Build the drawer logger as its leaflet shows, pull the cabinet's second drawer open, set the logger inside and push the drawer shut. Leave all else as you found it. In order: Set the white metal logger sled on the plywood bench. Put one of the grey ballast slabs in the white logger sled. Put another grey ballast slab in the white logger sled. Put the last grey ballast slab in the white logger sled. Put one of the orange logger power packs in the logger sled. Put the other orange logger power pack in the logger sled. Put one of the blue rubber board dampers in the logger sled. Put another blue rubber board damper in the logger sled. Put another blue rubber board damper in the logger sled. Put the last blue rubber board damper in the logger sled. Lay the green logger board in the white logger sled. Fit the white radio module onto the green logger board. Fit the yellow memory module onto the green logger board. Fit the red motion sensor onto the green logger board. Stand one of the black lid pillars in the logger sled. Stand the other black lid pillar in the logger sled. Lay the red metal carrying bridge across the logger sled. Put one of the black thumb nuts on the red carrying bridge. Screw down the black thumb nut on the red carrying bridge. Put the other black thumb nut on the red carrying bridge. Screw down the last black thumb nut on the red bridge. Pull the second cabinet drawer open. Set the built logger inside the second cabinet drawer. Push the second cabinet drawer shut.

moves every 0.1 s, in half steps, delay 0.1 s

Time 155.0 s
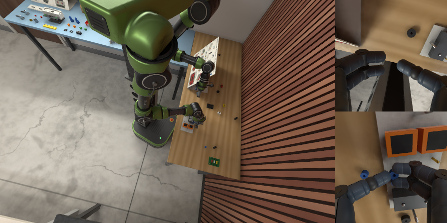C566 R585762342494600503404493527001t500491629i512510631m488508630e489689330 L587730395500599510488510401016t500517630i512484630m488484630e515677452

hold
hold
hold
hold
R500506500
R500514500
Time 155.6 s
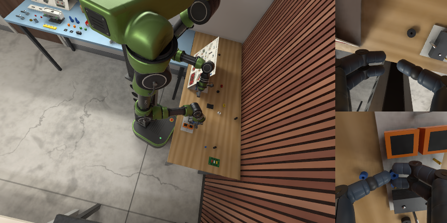C566 R585763342493600503404493527001t500491629i512510631m488508630e489689330 L587730395500599510488510401016t500517630i512484630m488484630e515677452

R500518500
R500518500
hold
hold
R499502498
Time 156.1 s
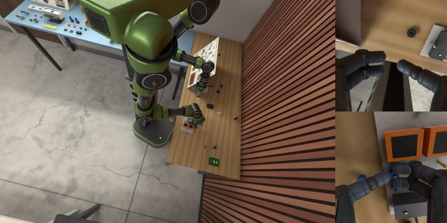C566 R585766342493600503404493527000t500491629i512510631m488508630e490689330 L587730395500599510488510401016t500517630i512484630m488484630e515677452

hold
hold
Rt500501499i500498499
Rt500501500i500499500m500499500
Rt500498500i500502500m500502500
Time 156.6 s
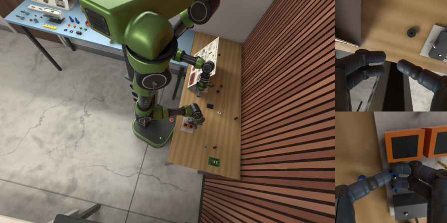C566 R585766342493600503404493527001t500491629i512510631m488508630e489689330 L587730396500599510488510401016t500517630i512484630m488484630e515677452

Rt500497500i500503500m500503500
Rt500496500i500504500m500505500
Rt500494500i500505500m500506500
Rt500494500m500506500
Ri500501499
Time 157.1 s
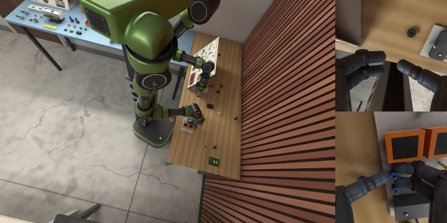C566 R585766342493600503404493527011t500486629i512515631m488513630e489689330 L587730395500599510488510401016t500517630i512484630m488484630e515677452

Rm500501501
Ri500499500
R498494501t500501500m500499500
R498486501
R498472501
R497456499
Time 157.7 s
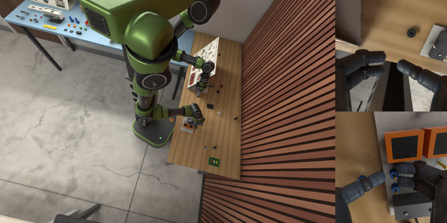C566 R585765342493600503404493527015t500484629i512515631m488515631e489689330 L587730395500599510488510401016t500517630i512484630m488484630e515677452

R497440499
R500426500
R502426499
R500436500
R499456498
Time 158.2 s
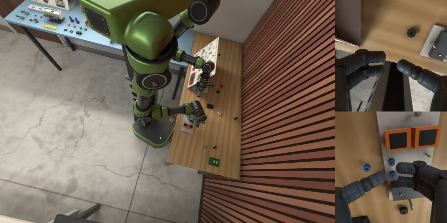C566 R585752342494600503404493527014t500484629i512515631m488515630e487688329 L587730395500599510488510401016t500517630i512484630m488484630e515677452

hold
hold
hold
hold
hold
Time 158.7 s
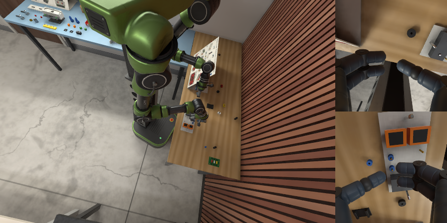C566 R585748341493600503404493527014t500484629i512515631m488515630e487688329 L587730395500599510488510401016t500517630i512484630m488484630e515677452

R504500491500510500500t500496500i500503500m500503500
R508502479499524498500
R516504460497542499500i500503500m500503500
R523506445496558498500
R531508433496570498500
R533510425496580498500
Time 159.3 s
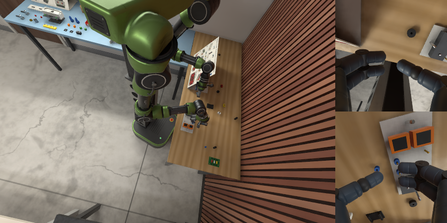C566 R588749335495600504413494549021t500480629i512518631m488518631e491689331 L587730395500599510488510401016t500517630i512484630m488484630e515677452

R535510421496584498500
R534508420496586498500
R534508420496586498500
R533508418495586499500
R536508419495586499500
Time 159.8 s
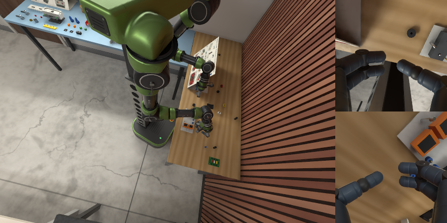C566 R595751320499600504454496589021t500480629i512518631m488518631e503689332 L587730395500599510488510401016t500517630i512484630m488484630e515677452

R536508419493586500500
R536508419494586501500
R533510418494584501500
R531510422496580500500
R529510430496572500500
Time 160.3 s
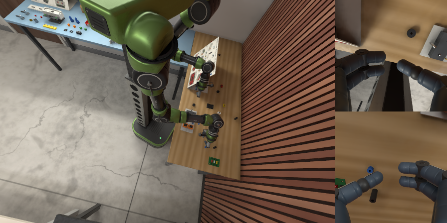C566 R602753305500600502507498600021t500480629i512518631m488518631e517688330 L587730395500599510488510401016t500517630i512484630m488484630e515677452

R521514446497556502500
R513520462498538501500
R504516479498522501500
hold
R499502498
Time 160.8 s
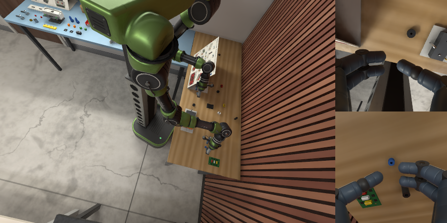C566 R606757294500600500543500590021t500480629i512518631m488518631e531684326 L587730395500599510488510401016t500517630i512484630m488484630e515677452

hold
hold
hold
R497516502
R495532503502500499500
R493542504
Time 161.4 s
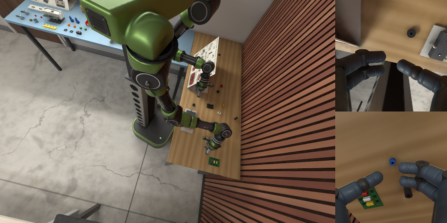C566 R606758294499600499544501590021t500480629i512518631m488518631e531684326 L587730395500599510488510401016t500517630i512484630m488484630e515677452

R493542504
R495538503
R495532503
R497522502
hold
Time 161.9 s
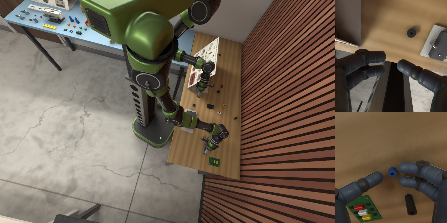C566 R605766294500600500544500590021t500480629i512518631m488518631e533684326 L587730395500599510488510401016t500517630i512484630m488484630e515677452

hold
Rt500504500i500496500m500496500
Ri500495500m500495500
Rt500504500i500495500m500495500
Rt500504500i500495500m500495500
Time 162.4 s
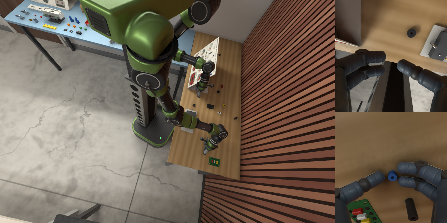C566 R605767294500600500544500590016t500483629i512516631m488516631e533683326 L587730395500599510488510401016t500517630i512484630m488484630e515677452

Rt500504500i500495500m500495500
Rt500504500i500495500m500495500
R498498501t500504501i500495500m500495500
Rt500499500i500495500m500500499
Rt500501499i500500499m500499499
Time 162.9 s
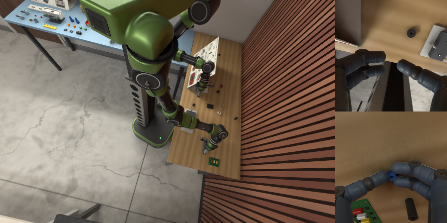C566 R605767294500600500544500590004t500488630i512508631m488510632e533683326 L587730395500599510488510401016t500517630i512484630m488484630e515677452

Rt500503498i500499499m500497498
Rt500504498i500500499
Ri500499499
Rm500496499
hold
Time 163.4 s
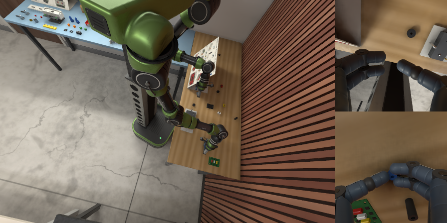C566 R605767294500600500544500590002t500489629i512507630m488510631e533683326 L587730395500599510488510401016t500517630i512484630m488484630e515677452

Rm500496498
R498494501i500499500
R499484498
R499472498
R499462498
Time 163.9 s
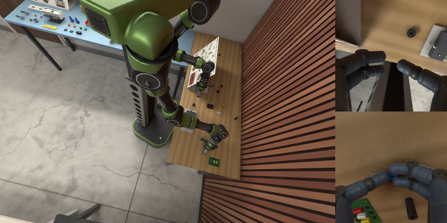C566 R605766294500600500544500590002t500489629i512506629m488509631e532684326 L587730395500599510488510401016t500517630i512484630m488484630e515677452

R498464501
hold
hold
hold
hold
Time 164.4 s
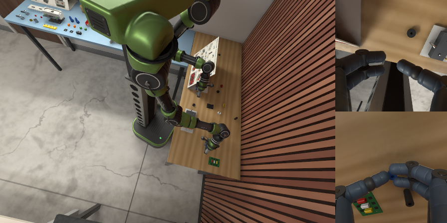C566 R605761294500600500544500590002t500489629i512506629m488509631e531684326 L587730395500599510488510401016t500517630i512484630m488484630e515677452

R492492510503508494500
R484486521507518484500
R473476537514534476500
R463468552517548469500
R457460562522560466500
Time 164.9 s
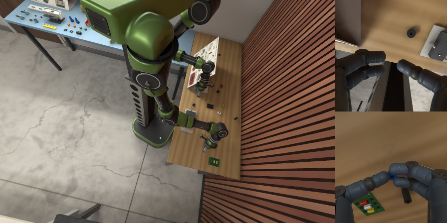C566 R603759298509600504554492584002t500489629i512506629m488509631e526686327 L587730395500599510488510401016t500517630i512484630m488484630e515677452

R453460569525568464500
R452466572527574468500
R449476576529576471500
R449484579531578477500
R448488581532580484500
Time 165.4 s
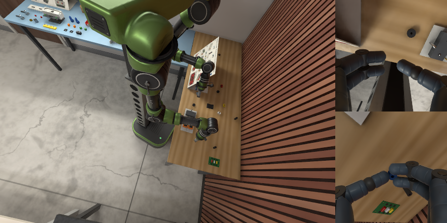C566 R595752312535593509581465546001t500489629i512506629m488509631e507689331 L587730395500599510488510401016t500517630i512484630m488484630e515677452

R449490583534582491500
R449490583534582499500
R449488583535580505500
R450486585535580512500
R450484585534578519500
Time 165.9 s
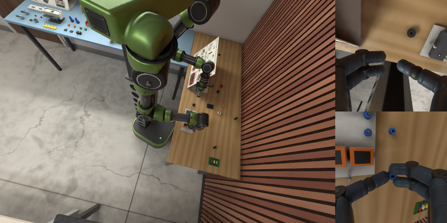C566 R584749330544590506589458481001t500489629i512506629m488509631e490689333 L587730395500599510488510401016t500517630i512484630m488484630e515677452

R451486587536576525500
R451496587535574533500
R454504587537570539500
R455516582534562543500
R459524573530554543500
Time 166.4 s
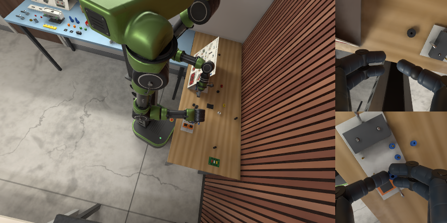C566 R574749347527596509572487432001t500489629i512506629m488509631e486688332 L587730395500599510488510401016t500517630i512484630m488484630e515677452

R467528559524542537500
R476528542517530529500
R485518525513518518500
R494510513
hold
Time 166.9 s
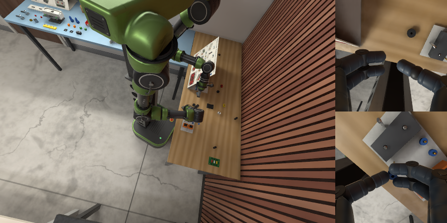C566 R569753356511598516557507418001t500489629i512506629m488509631e488689332 L587730395500599510488510401016t500517630i512484630m488484630e515677452

hold
hold
R501510497495500499500
R504522495491500496500
R504530495491500496500
R502532496494500497500
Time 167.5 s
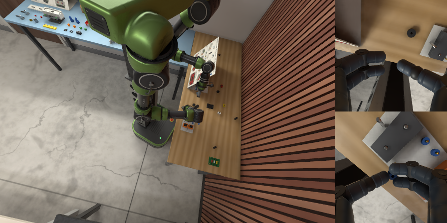C566 R569755356511598515557506418001t500489629i512506629m488509631e488689332 L587730395500599510488510401016t500517630i512484630m488484630e515677452

R499530498496502498500
R497528499
R497520499
hold
hold
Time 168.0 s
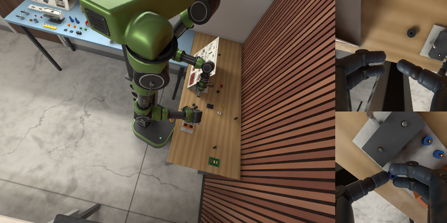C566 R570761355513598512556503417001t500489629i512506629m488509631e488689331 L587730395500599510488510401016t500517630i512484630m488484630e515677452

hold
hold
R501500502497500499500t500501500i500499499m500496498
R504500502495500499500
hold
hold
